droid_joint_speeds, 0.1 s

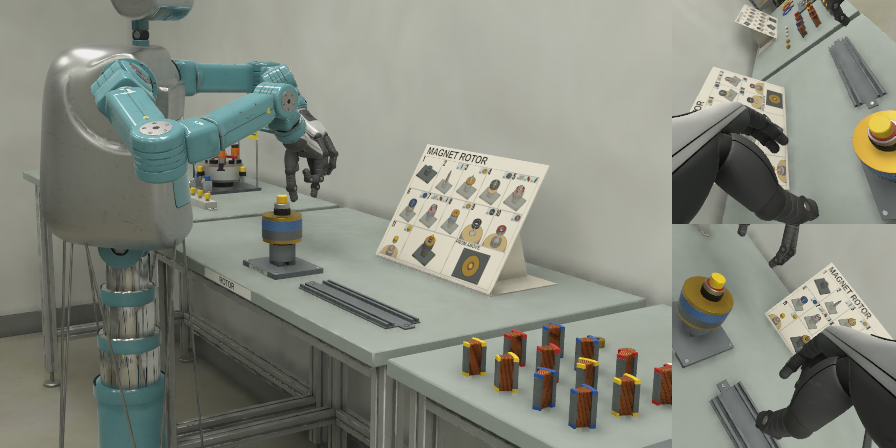R joints 48 66 -38 126 81 -69 0, 411 -230 213, 0 0 -100, 64 77 0, 29, tips 15 16 124, 15 77 126, 7 43 74. L joints 92 41 -88 126 60 -68 54, 423 65 222, 0 0 -100, -80 60 0, 70, tips 15 -4 124, 21 -89 125, 4 -89 125. Torso joints 370. Base. Camera 430 -2204 551, 2 98 -20, 100 -2 1

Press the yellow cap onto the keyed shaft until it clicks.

done
